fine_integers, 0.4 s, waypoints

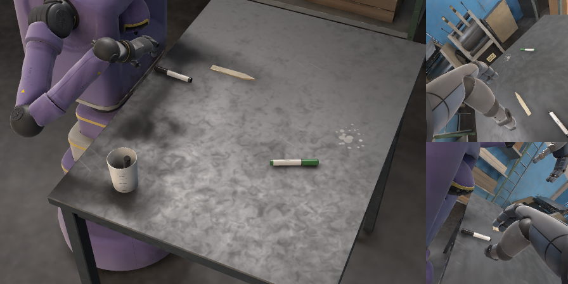R 303 -177 1152, -1 36 -93, 36 87 33, 42, tips 16 11 105, 26 69 106, 7 69 106. L 413 -12 1355, 0 0 -100, -100 0 0, 83, tips 17 11 104, 26 -92 107, 7 -92 107. Camera 1149 -1479 2354, -30 63 -71, 91 42 -1
30348,-17715,115243,-5550,-29578,-5507,4248,1619,1121,10522,2631,6930,10626,718,6929,10626,41322,-1186,135519,-22206,22210,48,8260,1675,1077,10424,2632,-9176,10656,718,-9176,10656

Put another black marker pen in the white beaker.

28655,-9424,113051,-219,-31816,-1777,4271,1629,1153,10521,2632,6897,10631,718,6897,10631,41370,-1144,135544,-22214,22216,23,8260,1675,1077,10424,2632,-9176,10656,718,-9176,10656
